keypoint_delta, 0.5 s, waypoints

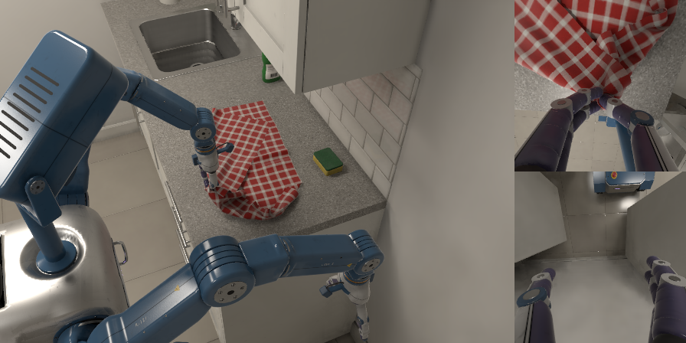R 202 1080 581, 0 100 0, -38 0 93, 126, tips 0 -75 146, 12 74 147, -12 74 147. L -156 1078 992, 2 100 2, 41 1 -91, 0, tips 0 7 146, 12 -4 148, -12 -6 148. Camera 2095, -1 72 69, 100 2 0

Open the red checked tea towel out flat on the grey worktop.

R500500500501500500501500500 L472548482494501496495501497t500481490i500515492m500516492
